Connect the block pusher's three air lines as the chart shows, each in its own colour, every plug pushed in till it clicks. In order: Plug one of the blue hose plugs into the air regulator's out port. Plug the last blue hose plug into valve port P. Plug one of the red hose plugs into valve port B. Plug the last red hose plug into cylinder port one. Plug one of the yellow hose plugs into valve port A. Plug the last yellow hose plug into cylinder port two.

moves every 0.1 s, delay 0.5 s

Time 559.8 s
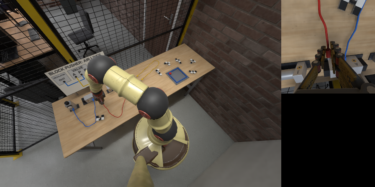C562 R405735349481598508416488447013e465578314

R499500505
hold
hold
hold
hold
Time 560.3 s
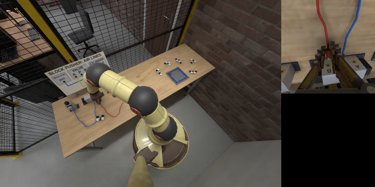C562 R396743355480598507416487448013e460588318

hold
R503498501
hold
hold
hold
R497496506
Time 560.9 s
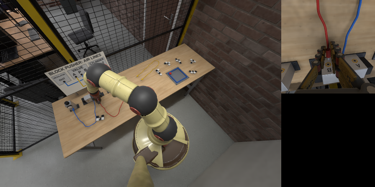C562 R395743356480598508416487448013e460589319

R494495512501499500500
R495496511
R497498506
R499499503
R500500502
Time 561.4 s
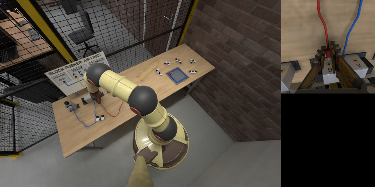C562 R395743358480598508416487448013e460589320

R499499503
R498497504
hold
hold
hold
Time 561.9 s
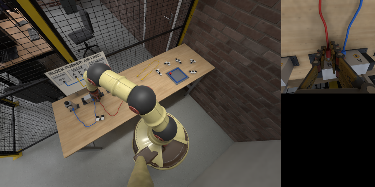C562 R393743361480598508416488447013e459591321

R498496504
R496496507
R495496510
R495496510
R495496509
R496497507
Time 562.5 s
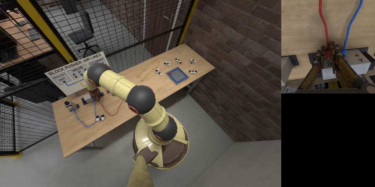C562 R392743362481598508416488447013e459592322

R499497502
R501497499
R502497498
R503497497
hold
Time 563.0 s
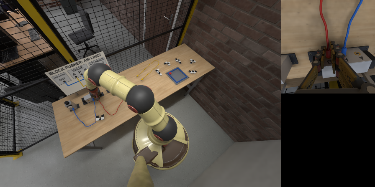C562 R390743365481598507416488447013e458593324

hold
R502497499500500500514
R501498500500500500509
R501498501
hold
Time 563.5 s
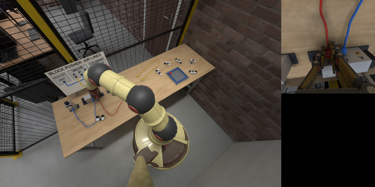C562 R391744364480598508416488447013e459592322

R501498500
R501497499
R503491497
R506484494
R509474491500501501500
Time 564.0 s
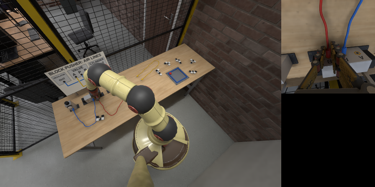C562 R391743364480598508416488447021e459592323

R514467489500503501500
R524468492501508502500
R534476497502514503508
R540487504501518503500
R540495509499519503500
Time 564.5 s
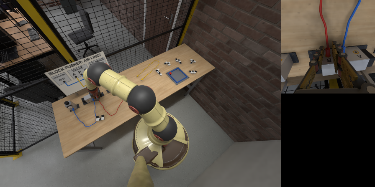C562 R392739362480598509416487447022e462586320

R540500511497519501500
R540501510496518499500
R540500509495518498500
R540499509495518497500
R541500509495518497500
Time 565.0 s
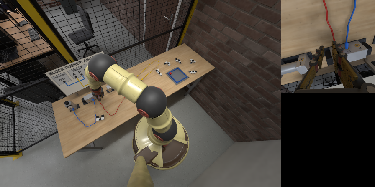C562 R407727362478596515407484467025e472573318

R540500510495519498500
R541500510496519498500
R540500510497519498500
R540500509499519497500
R539500509500518496500
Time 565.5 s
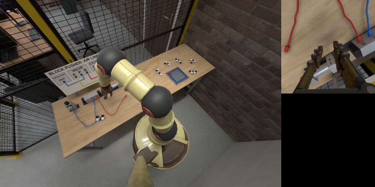C562 R428728367485598514401484502030e480570322

R537499510501516495500
R536500509501514494500
R528499507501509496500
R519499505501504498500
R511498503
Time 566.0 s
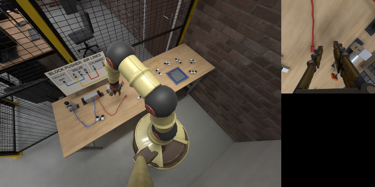C562 R449729372493599513408489537030e488568326

R506498501
R502499500500500499500
hold
hold
hold
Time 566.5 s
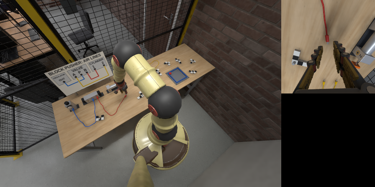C562 R463730376501599514416493553030e492568327

R499504497
R496512495500500499500
R493523492500500497500
R490531491501499496500
R492535492501499496500
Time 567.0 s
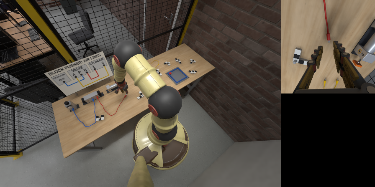C562 R464730376502599514416494553030e493568327

R496534496501499497500
R500526499
R502516501500500500476
R503507501
R502503500
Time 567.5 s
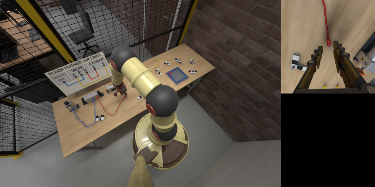C562 R460742373507599514415498553030e484580328

hold
hold
hold
hold
hold
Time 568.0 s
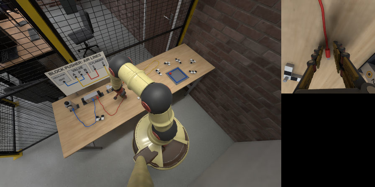C562 R459752373509599515415500552030e482588331

hold
hold
hold
R504501498
hold
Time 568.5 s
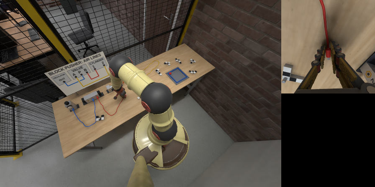C562 R459752373508599515415499552014e482588331

R504500498
R504495498
R504488498
R501476500
R501470499
R501473499
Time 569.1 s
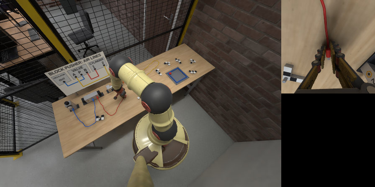C562 R459752373508599515415499552013e482588331

R502482499
R502490501
R501495501
hold
hold
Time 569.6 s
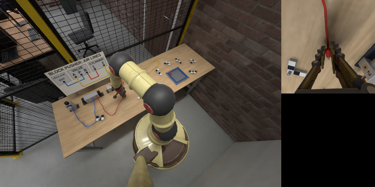C562 R460742373509598515415500552013e485579327

hold
hold
R505494502500498501500
R506491506500496502500
R500490508499492503500
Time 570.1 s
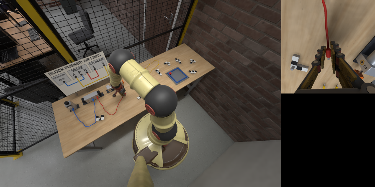C562 R460739373509598515415500552013e485577327

R492491507499488504500
R486493505499485504500
R483494503499483504500
R482495502499482503500
R481495501500482502500
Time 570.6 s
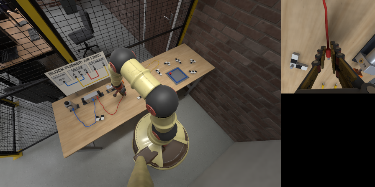C562 R461737375507599515413498549013e488575328

R482495498500482501500
R483495494500482501500
R485497490501482500500
R486500487501482500500
R486501485501482500500
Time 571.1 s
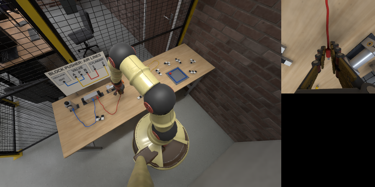C562 R451734377496599513402494520013e485572330

R486501486501483500500
R486503489501483500500
R485505493501482501500
R484507500502482502500
R484509506502483502500
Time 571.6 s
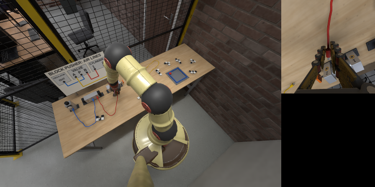C562 R442734372492599512401494486013e481572328

R485512513501489501500
R486513518501494501500
R490509516
R494505511
R498501505
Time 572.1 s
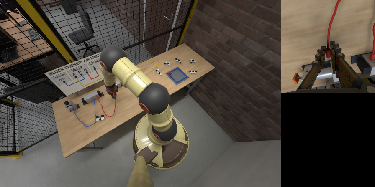C562 R433737369487598512411494454013e476576328

R500499502
R501498501
hold
hold
R498497506
